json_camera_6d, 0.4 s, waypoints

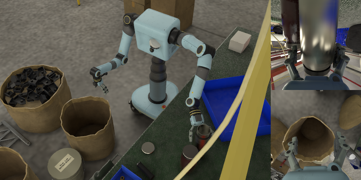R -290 2 2192, 11 62 78, 79 43 -45, 104. L 375 282 1443, 15 90 -40, 99 -14 5, 104. Camera 2251, -5 -67 -74
{"right": {"position": [-0.290, 0.002, 2.192], "rotation": [0.610, -0.659, 0.439, 0.785, 0.430, -0.446], "gripper": 0.104}, "left": {"position": [0.375, 0.282, 1.443], "rotation": [0.008, 0.407, 0.913, 0.989, -0.140, 0.054], "gripper": 0.104}}

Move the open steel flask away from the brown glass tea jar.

{"right": {"position": [-0.290, 0.002, 2.192], "rotation": [0.610, -0.659, 0.439, 0.785, 0.430, -0.446], "gripper": 0.104}, "left": {"position": [0.376, 0.281, 1.442], "rotation": [0.008, 0.408, 0.913, 0.989, -0.140, 0.054], "gripper": 0.104}}
